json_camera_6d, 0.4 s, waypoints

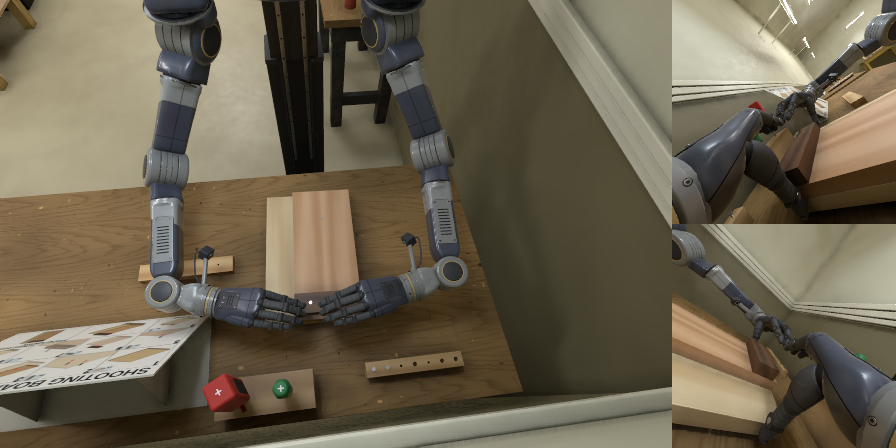R -112 185 744, 71 41 57, 69 -25 -68, 96, tips 13 -27 116, 21 104 125, 4 107 125, -13 106 122, -28 104 102. L 13 178 751, -72 50 48, 63 17 76, 96, tips 13 27 116, 21 -106 124, 4 -106 126, -12 -106 122, -28 -105 102. Base. Camera 819, 2 -46 -89
{"right": {"position": [-0.112, 0.185, 0.744], "rotation": [0.136, -0.876, 0.463, 0.688, -0.252, -0.680], "gripper": 0.096, "thumb": [0.013, -0.027, 0.116], "index": [0.021, 0.104, 0.125], "middle": [0.004, 0.107, 0.125], "ring": [-0.013, 0.106, 0.122], "little": [-0.028, 0.104, 0.102]}, "left": {"position": [0.013, 0.178, 0.751], "rotation": [-0.300, -0.850, 0.434, 0.627, 0.167, 0.761], "gripper": 0.096, "thumb": [0.013, 0.027, 0.116], "index": [0.021, -0.106, 0.124], "middle": [0.004, -0.106, 0.126], "ring": [-0.012, -0.106, 0.122], "little": [-0.028, -0.105, 0.102]}, "base": [0.000, 0.000, 0.000]}

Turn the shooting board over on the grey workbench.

{"right": {"position": [-0.102, 0.152, 0.682], "rotation": [0.128, -0.880, 0.458, 0.658, -0.270, -0.703], "gripper": 0.096, "thumb": [0.021, 0.018, 0.128], "index": [0.021, 0.106, 0.125], "middle": [0.004, 0.107, 0.125], "ring": [-0.013, 0.106, 0.122], "little": [-0.028, 0.104, 0.103]}, "left": {"position": [0.004, 0.144, 0.686], "rotation": [-0.290, -0.854, 0.433, 0.596, 0.193, 0.779], "gripper": 0.096, "thumb": [0.023, -0.019, 0.128], "index": [0.021, -0.106, 0.124], "middle": [0.004, -0.106, 0.126], "ring": [-0.012, -0.106, 0.122], "little": [-0.028, -0.105, 0.102]}, "base": [0.000, 0.000, 0.000]}
